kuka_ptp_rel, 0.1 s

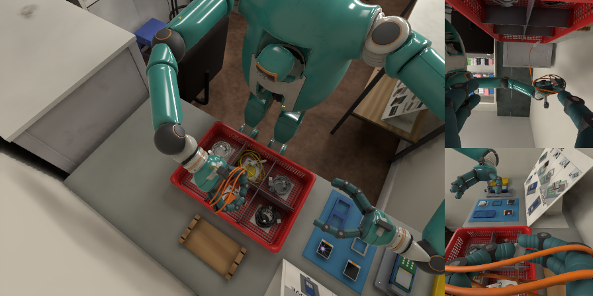R joints 90 26 -67 55 129 -55 31, 566 134 1051, -2 82 -57, 100 3 1, 6, tips 0 -13 129, 12 7 129, -12 13 132. L joints 64 80 -86 68 10 89 -31, 439 325 1018, 1 -100 -8, 100 1 1, 110, tips 0 64 146, 12 -63 147, -12 -63 147. Torso joints 487. Base. Camera 707 174 1620, -37 -26 -89, -56 83 -1

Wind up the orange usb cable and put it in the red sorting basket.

R: PTP_REL {A1 0.82, A2 -2.15, A3 -1.31, A4 -4.59, A5 -0.18, A6 -2.72, A7 -2.32}
R: GRIP(0.0)
L: PTP_REL {A1 0.01, A2 0.07, A3 0.01, A4 0.13, A5 0.00, A6 -0.06, A7 -0.01}
L: GRIP(109.7)
